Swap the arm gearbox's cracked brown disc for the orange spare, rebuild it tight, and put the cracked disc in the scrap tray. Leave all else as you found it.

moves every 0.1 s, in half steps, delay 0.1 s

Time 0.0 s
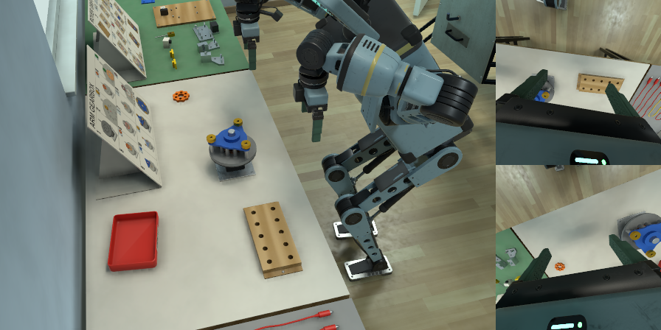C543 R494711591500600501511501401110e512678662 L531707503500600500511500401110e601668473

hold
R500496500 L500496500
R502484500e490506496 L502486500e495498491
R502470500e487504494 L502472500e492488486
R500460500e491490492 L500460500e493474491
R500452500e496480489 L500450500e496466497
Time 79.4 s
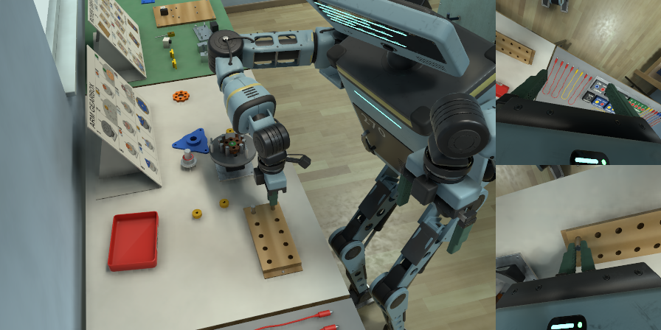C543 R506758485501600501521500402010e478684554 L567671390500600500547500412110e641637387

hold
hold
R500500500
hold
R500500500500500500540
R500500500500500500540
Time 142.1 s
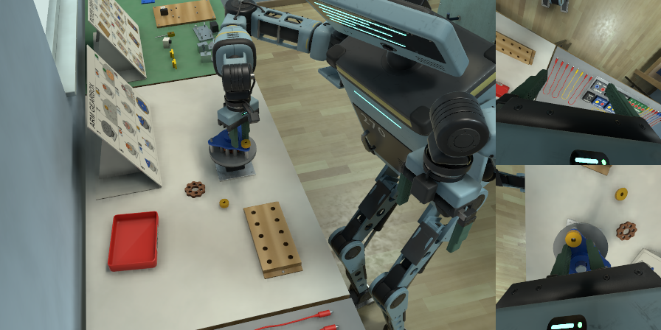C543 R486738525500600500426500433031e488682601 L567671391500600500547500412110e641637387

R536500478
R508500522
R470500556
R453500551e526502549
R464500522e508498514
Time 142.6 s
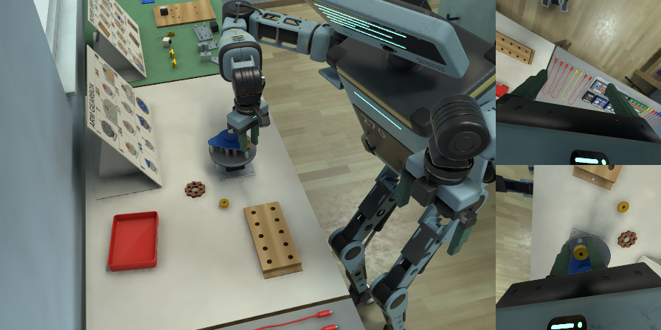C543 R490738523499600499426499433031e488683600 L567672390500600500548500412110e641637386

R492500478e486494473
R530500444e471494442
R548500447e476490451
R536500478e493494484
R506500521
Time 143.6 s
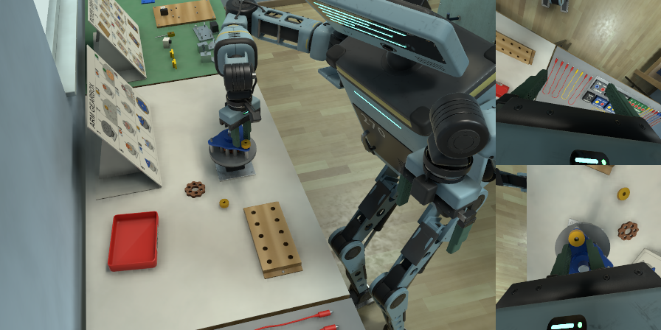C543 R486739526500600500426500433030e489682603 L567671391500600500547500412110e641637386

R548500447
R538500478
R508500522
R468500555e529500556
R451500550
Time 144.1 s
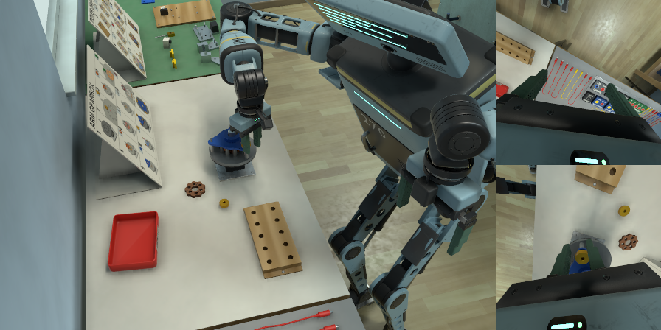C543 R493739520500600500426500433031e486682597 L567672390500600500548500412110e641637386

R462500520
R492500478
R532500445
R550500448
R536500478
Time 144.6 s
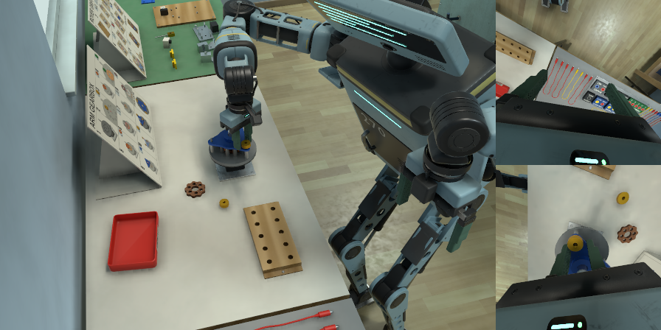C543 R489739522501600501426501433031e486682598 L567671391500600500547500412110e641637387

R506500521
R470500556e530498562
R453500551
R464500520
R491500482
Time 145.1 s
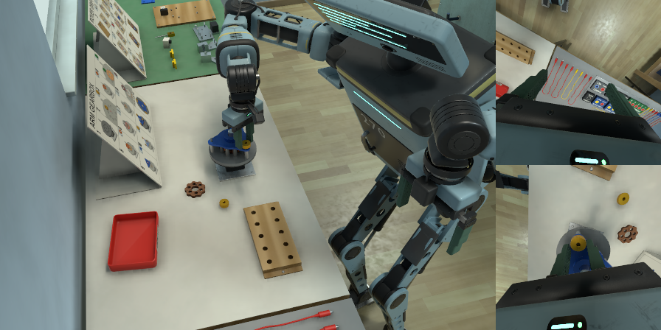C543 R486739526500600500426500433030e489682603 L567671390500600500547500412110e641637386

R526500454
R542500457
R532500479
R508500514
R479500541
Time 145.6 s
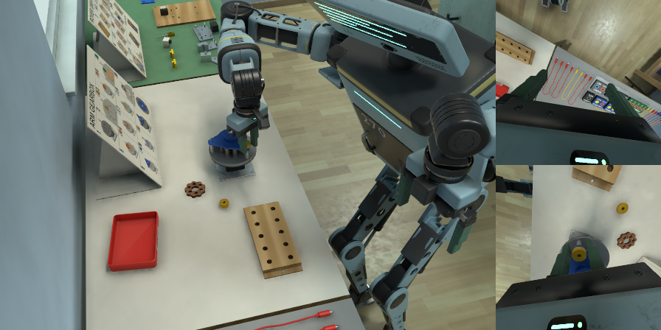C543 R492739520500600501426500433030e486682598 L567672390500600500548500412110e641637386

R465500537
R473500514
R495500485
R521500461e481490460
R533500463
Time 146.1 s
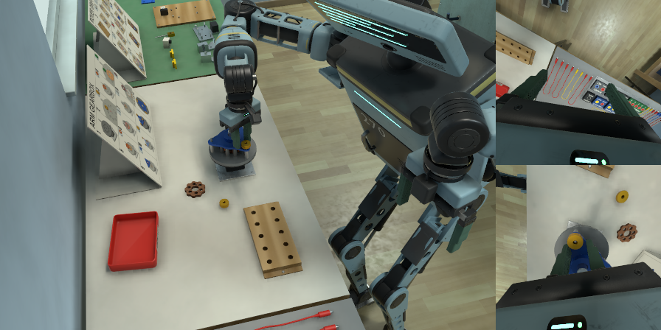C543 R488739523500600501426501433031e487682598 L567671391500600500547500412110e641637387

R527500484
R505500515
R479500541
R467500537
R471500515
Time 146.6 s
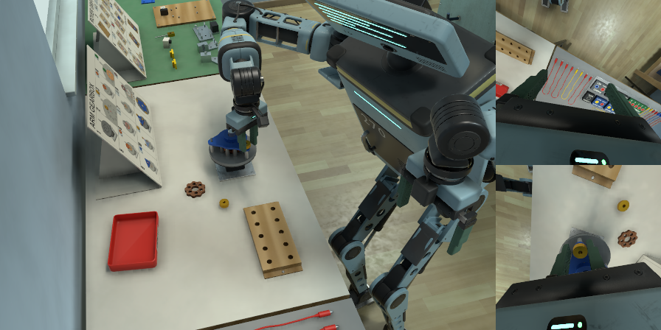C543 R489739523500600499426499433030e488682602 L567672390500600500548500412110e641637386

R492500486
R521500461
R535500459
R529500483
R511500506
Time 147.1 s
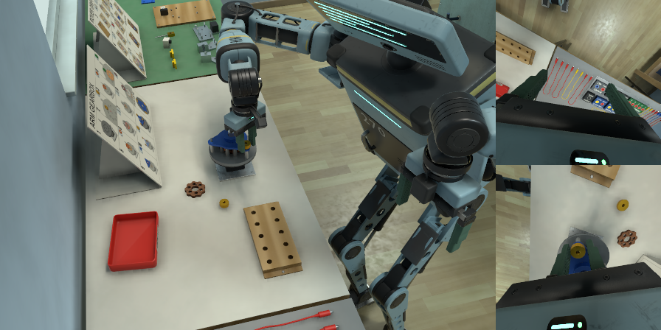C543 R491739520500600500426500433030e486682597 L567671390500600500547500412110e641637387

R487500518
R477500516e508494514
hold
hold
hold
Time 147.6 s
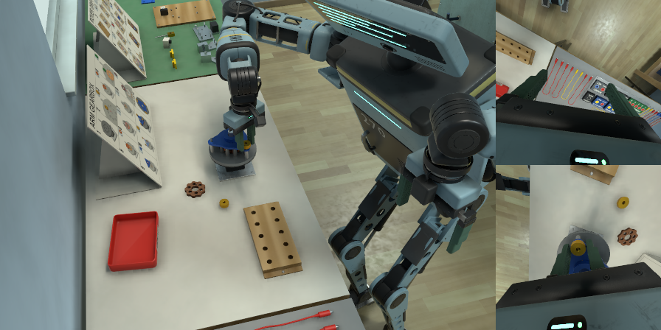C543 R489739522500600500426500433030e487682599 L567671390500600500547500412110e641637387

hold
hold
R500500500500500500470
R500500500
hold
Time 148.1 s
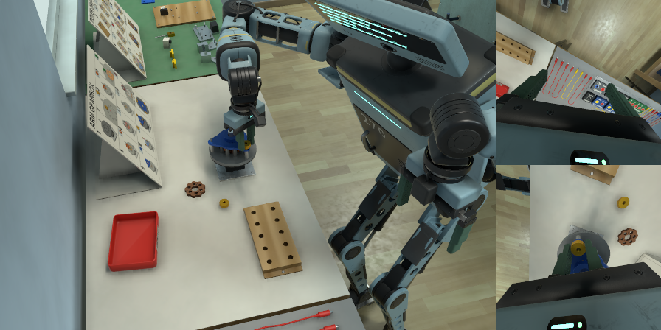C543 R489739522500600500426500433025e487682599 L567671390500600500547500412110e641637387

hold
R500500500500506500500
R500500500500530500500
R500500500500560500500
R500500500500584500500
R500500500500602500500e500496500
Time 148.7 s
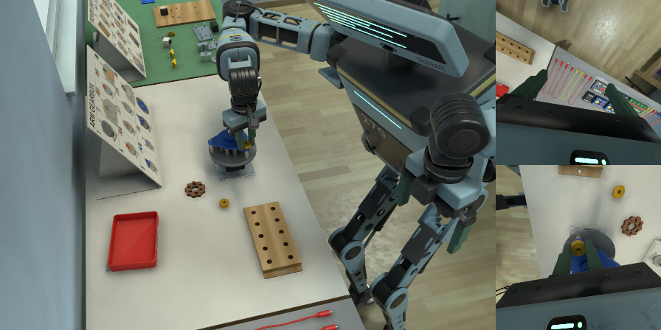C543 R489739522500600500406500465025e487682599 L567671390500600500547500412110e641637387

R500500500500610500500
R500500500500610500500
R500500500500610500500e500496500
R502500500500608500500
R502500500500596500500
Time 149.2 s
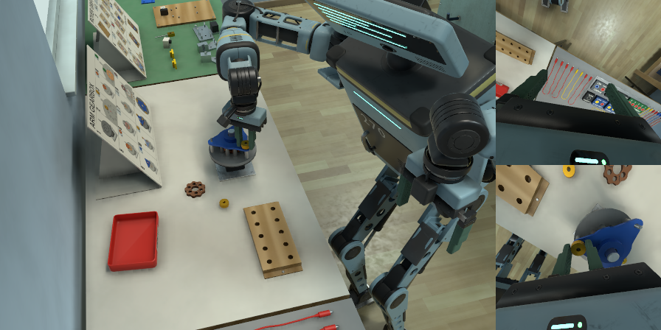C543 R489739522500600500415499553026e487681599 L567672390500600500547500412110e641637387

R502500500500574500500
R502500498498546500500
R500500498
hold
R500500498500500498500
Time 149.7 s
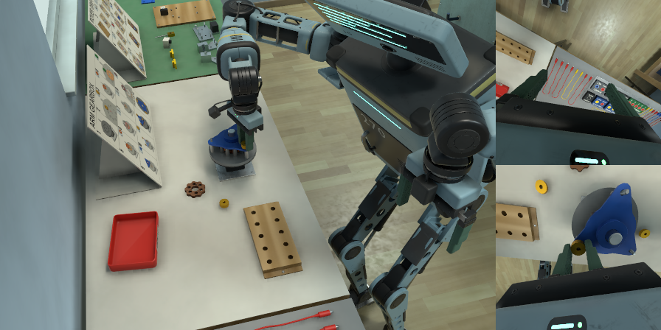C543 R489739522499600500447500585026e487682599 L567671390500600500547500412110e641637387

hold
hold
R500500498500520500500
R500500498500538500500e500494500
R502500498500530500500
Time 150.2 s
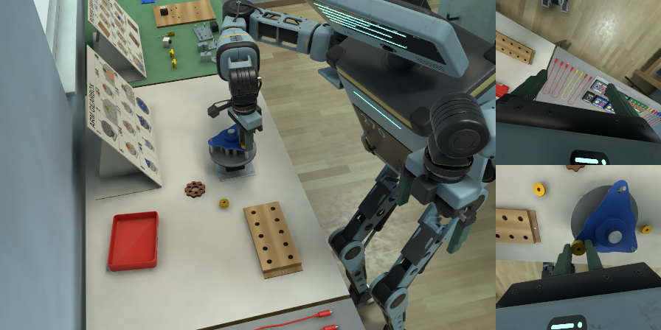C543 R489739522500600501459499591025e487681599 L567671390500600500547500412110e641637387

hold
hold
hold
R500500498498502500513
hold
hold
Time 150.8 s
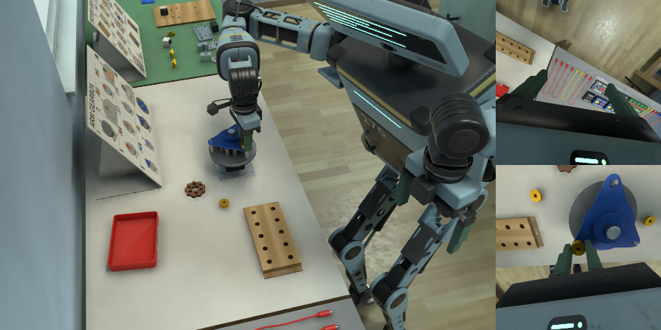C543 R489739522499600500464500593035e487681599 L567671390500600500547500412110e641637387

hold
R500498500
R500484500500496500500
R500466502500490500500
R498450512500482500500
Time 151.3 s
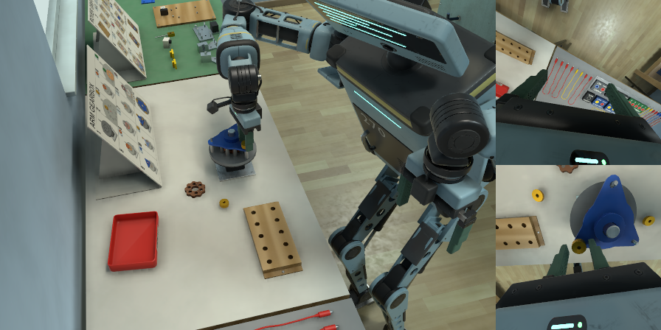C543 R489735522500600500461500592038e487680599 L567671390500600500547500412110e641637387

R494444525500476500500
R486464554500474500500
R478492581502472500500
R473512597502472500500
R472518601500474500500
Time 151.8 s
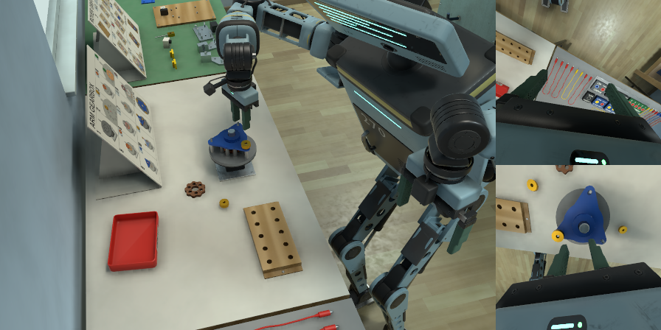C543 R485729539500600500439500580038e497681614 L567671390500600500547500412110e641637386

R472518603500474500500
R472518601500472500500
R472522601502472500500
R473528595502472500500
R480552568500472500500
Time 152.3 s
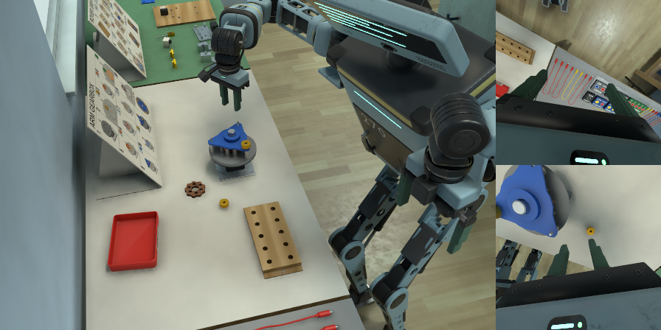C543 R478735566500600500421500562038e517686632 L567671390500600500547500412110e641637386

R489576539500472500500
R495592515502472502500
R497594504502474502500
R500572500500484500500
R500546500500494500500
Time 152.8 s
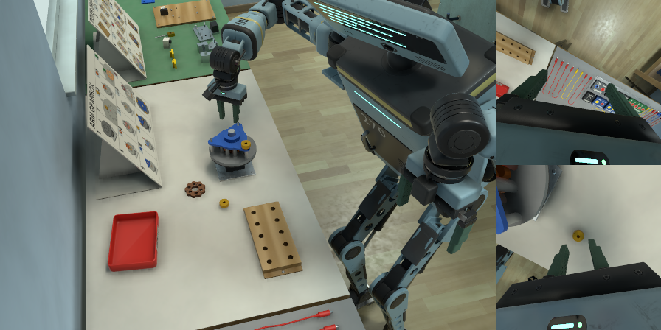C543 R477755571500600500409500542038e520688634 L567671390500600500547500412110e641637386

R500522500
hold
hold
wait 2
R500512500500500500503
R500524498
